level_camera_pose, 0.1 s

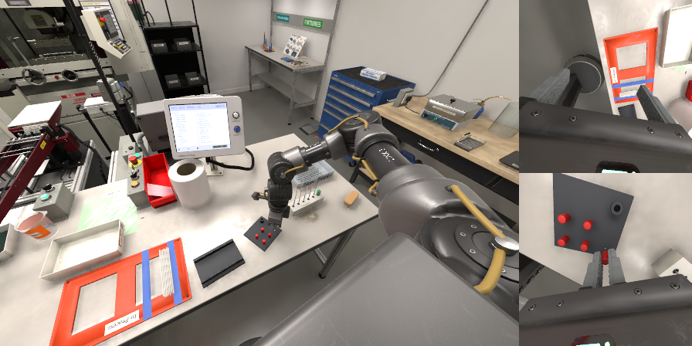R 63 668 412, 0 100 0, 21 0 98, 11. L -535 373 28, 0 100 1, -2 -1 100, 110. Base. Camera 720, 0 69 73, 100 0 0
R516667353500600500521500598011 L366593257500600501498499600110 B500500500

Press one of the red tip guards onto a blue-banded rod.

R519652357500600500521500598000
